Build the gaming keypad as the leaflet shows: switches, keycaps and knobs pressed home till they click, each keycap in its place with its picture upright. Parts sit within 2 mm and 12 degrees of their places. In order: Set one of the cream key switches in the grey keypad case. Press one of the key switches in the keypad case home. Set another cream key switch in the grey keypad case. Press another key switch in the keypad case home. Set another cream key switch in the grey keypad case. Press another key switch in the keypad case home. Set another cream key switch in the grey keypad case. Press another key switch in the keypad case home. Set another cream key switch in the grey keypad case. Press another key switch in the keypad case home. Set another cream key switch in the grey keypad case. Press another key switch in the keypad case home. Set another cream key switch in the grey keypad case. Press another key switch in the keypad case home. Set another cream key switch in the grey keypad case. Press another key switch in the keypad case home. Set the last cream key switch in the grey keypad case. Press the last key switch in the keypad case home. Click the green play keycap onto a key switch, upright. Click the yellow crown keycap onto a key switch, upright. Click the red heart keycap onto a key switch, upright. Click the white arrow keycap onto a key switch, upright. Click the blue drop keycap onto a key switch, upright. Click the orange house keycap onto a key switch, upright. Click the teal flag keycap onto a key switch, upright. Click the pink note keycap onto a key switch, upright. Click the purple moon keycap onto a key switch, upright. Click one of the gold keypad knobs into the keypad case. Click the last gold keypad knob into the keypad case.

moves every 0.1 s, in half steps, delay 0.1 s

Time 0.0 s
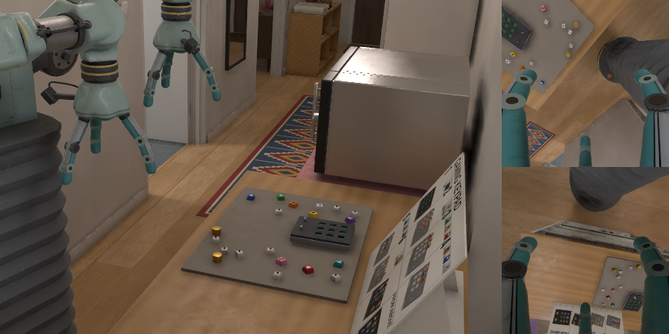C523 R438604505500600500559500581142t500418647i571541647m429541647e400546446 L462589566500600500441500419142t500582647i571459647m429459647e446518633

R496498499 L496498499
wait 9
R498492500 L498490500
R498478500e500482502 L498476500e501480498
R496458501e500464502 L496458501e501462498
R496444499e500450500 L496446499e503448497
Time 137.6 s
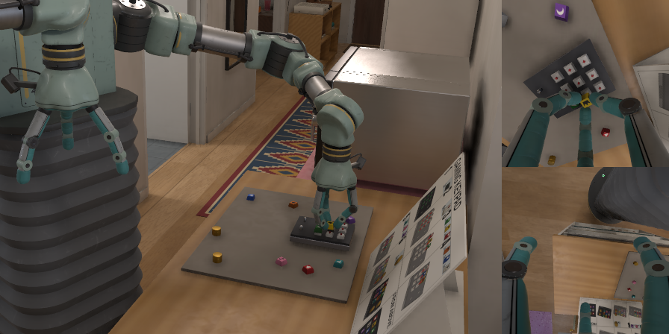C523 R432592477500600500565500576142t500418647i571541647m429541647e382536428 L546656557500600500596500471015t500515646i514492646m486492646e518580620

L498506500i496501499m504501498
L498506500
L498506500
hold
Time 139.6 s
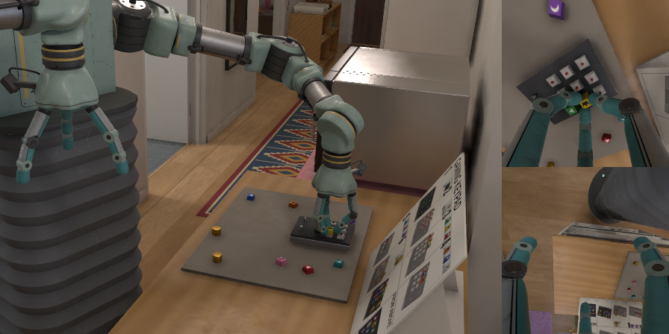C523 R432592477500600500565500576142t500418647i571541647m429541647e382536428 L546660557500600500596500471014t500514646i513493646m486492646e517581619

L498486500t500502500i502499500m498499500
L498478500
L498472499500496500500t500499500i500500499m500500499
L493468489500484498500t500505500i504498500m497498500
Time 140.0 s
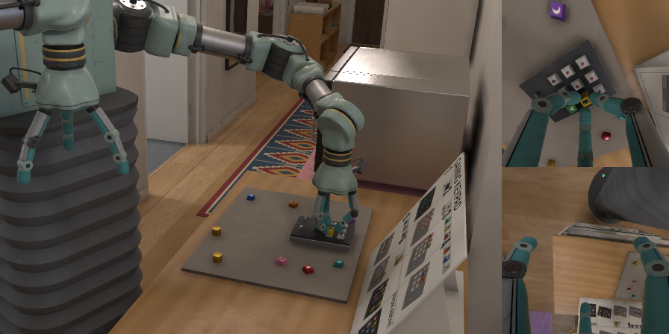C523 R432592477500600500565500576142t500418647i571541647m429541647e382536428 L547657557500600500596500471018t500516646i515492646m485491646e517580620

L486470475500470500500m496498500
L474478453500456500500t500506501i504497501
L465488430500448500500
L457492416500446500500
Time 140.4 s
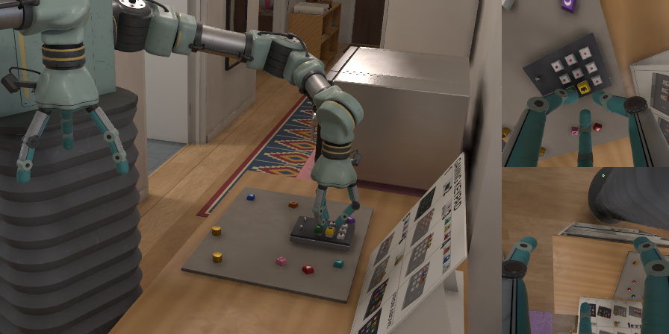C523 R432592477500600500565500576142t500418647i571541647m429541647e382536428 L544653552500600500600500491027t500522646i519489646m482489646e518580615

L453496408500444500500
L456504410500444500500
L459514415500444500500
L468526436500450500500
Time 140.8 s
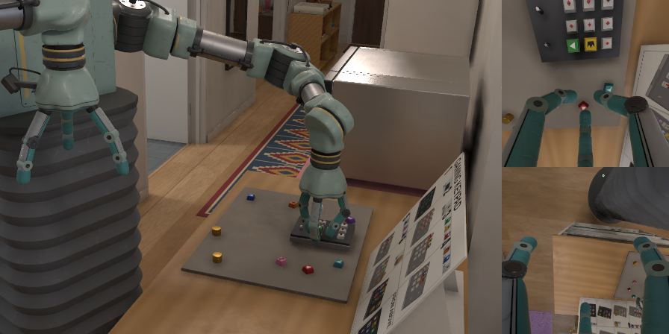C523 R432592477500600500565500576142t500418647i571541647m429541647e382536428 L536654535500600500596500526028t500522647i519489647m481489646e519585602

L478532458500458500500
L487532480500472500500
L494522493500486500500
hold
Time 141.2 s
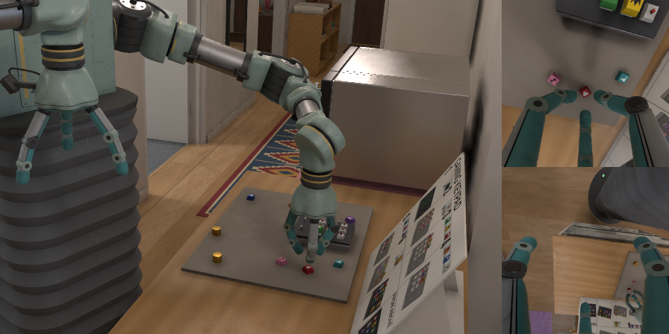C523 R432592477500600500565500576142t500418647i571541647m429541647e382536428 L533659527500600500587500549028t500522647i519489647m481489646e518590596

L499502502
L498498500500500498500
hold
hold
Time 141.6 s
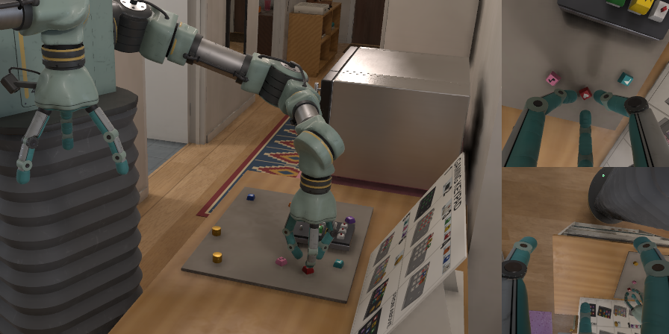C523 R432592477500600500565500576142t500418647i571541647m429541647e382536428 L533661528500600500587500550028t500522647i519489647m481489646e517590596

L496506501500502500500
L494514499
L494520499500504500500
L498520499500502500500t500499500
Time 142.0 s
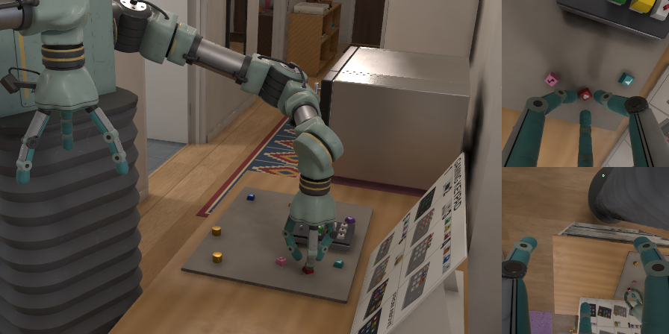C523 R432592477500600500565500576142t500418647i571541647m429541647e382536428 L532662527500600500587500549028t500522647i519489647m481489646e517592595

L498516500t500496499i496503499m504502499
L498510499t500498500i499501500m501501501
Lt500497499i496503499m503502499
L498500500t500501500i501500500m499500500
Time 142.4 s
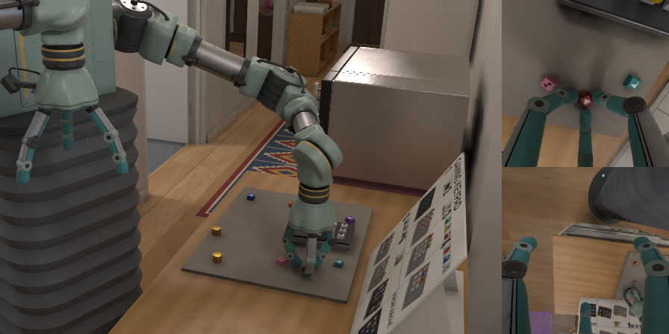C523 R432592477500600500565500576142t500418647i571541647m429541647e382536428 L532666527500600500588500548024t500520646i517490646m483490646e516593595

Lm499499500
Lt500496501i497502501m503501501
Lt500496501i496502501m503501501
Lt500495500i496502500m504502500
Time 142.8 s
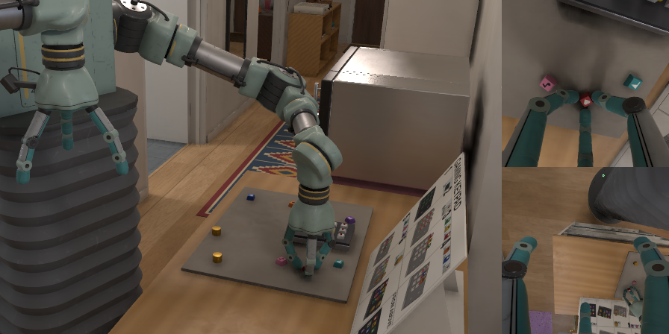C523 R432592477500600500565500576142t500418647i571541647m429541647e382536428 L532666527500600500587500548019t500517647i515492647m484491647e516593595

Lt500494500i495503500m505503500
Lt500494500i495503500
Lt500498498i496502498m503502498
Lt500497497i495503496m505503496
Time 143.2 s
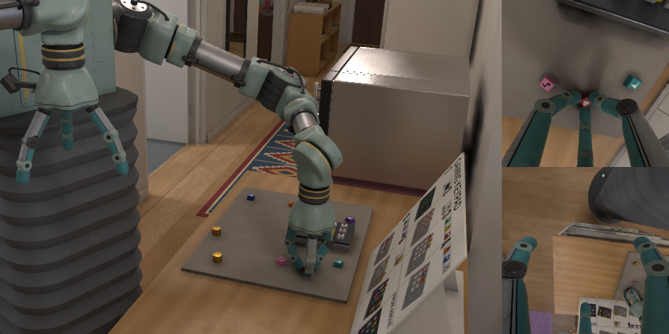C523 R432592477500600500565500576142t500418647i571541647m429541647e382536428 L532666527500600500587500549015t500514648i513493648m486492648e516593595

hold
Li496502498m504502498
hold
L497494503
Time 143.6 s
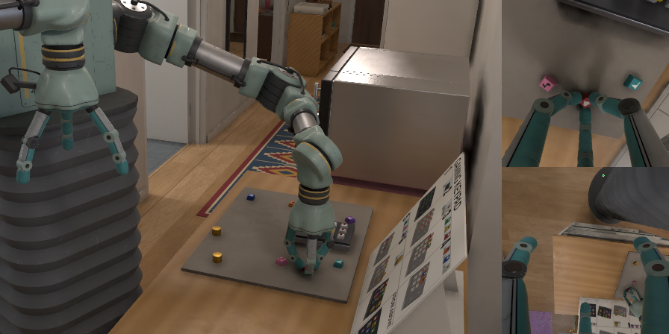C523 R432592477500600500565500576142t500418647i571541647m429541647e382536428 L532666527500600500587500548015t500514646i513493647m486492646e516593595

L497490503
L499482502
L499474502500502500500
L502462508500512500500
